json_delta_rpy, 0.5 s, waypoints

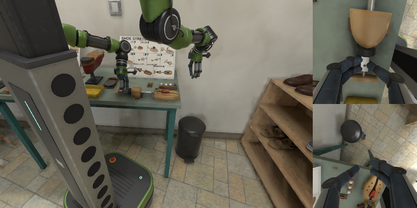R 546 -267 918, 0 -1 -100, -68 -73 1, 23, tips 0 -21 146, 12 19 146, -12 19 146. L 287 59 834, 2 -1 -100, -89 -46 -1, 7, tips 0 12 143, 12 -12 145, -12 -12 145. Base. Camera -292 -503 1265, 72 42 -56, 52 -86 2

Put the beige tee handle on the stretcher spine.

{"right": {"position": {"x": 0.2, "y": -0.5, "z": -0.3}, "rotation": {"roll": -0.2, "pitch": -0.2, "yaw": 0.0}, "thumb": {"thumb_x": 0.0, "thumb_y": 0.3, "thumb_z": -0.1}, "index": {"index_x": 0.0, "index_y": -0.2, "index_z": -0.1}, "middle": {"middle_x": 0.0, "middle_y": -0.1, "middle_z": 0.1}}, "left": {"position": {"x": 1.4, "y": -2.5, "z": 0.6}, "grip": 0.00, "thumb": {"thumb_x": 0.0, "thumb_y": -13.4, "thumb_z": -6.3}, "index": {"index_x": 0.0, "index_y": 11.0, "index_z": -4.6}, "middle": {"middle_x": 0.0, "middle_y": 10.9, "middle_z": -4.1}}, "base": {"forward": 0.0, "left": 0.1, "turn_left": 0.0}}
